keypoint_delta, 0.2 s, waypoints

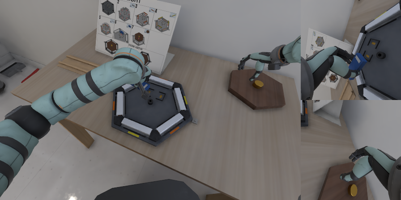R 394 385 421, -1 100 0, -25 0 97, 53, tips 13 6 104, 18 72 105, 3 72 105. L -33 404 376, -26 95 19, -58 0 -81, 31, tips 13 -17 105, 19 -61 105, 3 -61 105. Base. Head -8 46. Camera 497, 1 81 59, 100 -2 0

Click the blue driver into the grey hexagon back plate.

R542504505510501499495500503t500499500i500500500m500500500 L537506504505500507482499486t501486497i499510498m500504499 B500500500
